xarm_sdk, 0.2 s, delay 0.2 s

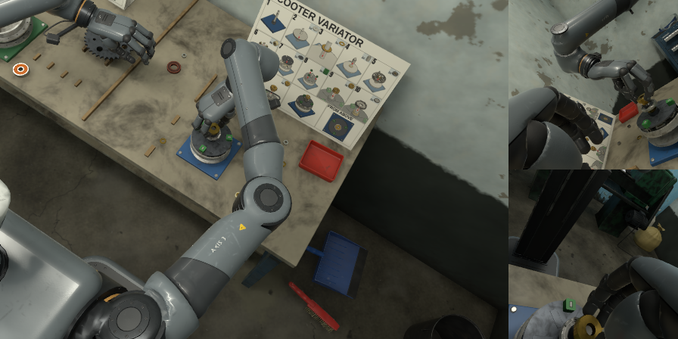R 574 -57 136, 0 1 -100, -89 45 1, 24, tips 17 25 123, 25 66 124, 6 65 124, -14 42 56. L 599 190 185, 16 -51 -84, -25 81 -54, 31, tips 17 -23 123, 26 -70 124, 6 -71 125, -15 -71 121. Base. Camera 103 -277 1106, 41 7 -91, 52 -84 17
right.set_servo_cartesian([574.1, -57.4, 136.3, 179.6, 0.6, -117.0])
right.set_gripper_position(217)
right.move_thumb(16.8, 24.8, 123.3)
right.move_index(25.3, 66.4, 124.2)
right.move_middle(5.6, 65.1, 124.1)
right.move_ring(-13.5, 42.3, 56.5)
left.set_servo_cartesian([598.9, 190.3, 185.5, -147.5, 0.1, -162.8])
left.set_gripper_position(276)
left.move_thumb(16.8, -22.8, 123.5)
left.move_index(25.7, -70.4, 124.4)
left.move_middle(5.6, -70.6, 124.8)
left.move_ring(-14.7, -71.1, 121.1)
base.move(0.0, 0.0, 0.0)

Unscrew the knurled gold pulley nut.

right.set_servo_cartesian([574.3, -57.6, 136.1, 179.8, 0.1, -109.8])
right.set_gripper_position(87)
right.move_thumb(17.8, 37.5, 120.3)
right.move_index(24.4, 60.7, 122.8)
right.move_middle(5.6, 60.5, 122.8)
right.move_ring(-13.4, 42.3, 56.4)
left.set_servo_cartesian([598.7, 190.3, 185.5, -147.4, 0.1, -162.8])
left.set_gripper_position(272)
left.move_thumb(16.7, -22.8, 123.5)
left.move_index(25.8, -69.8, 124.3)
left.move_middle(5.6, -70.4, 124.8)
left.move_ring(-15.1, -71.0, 121.1)
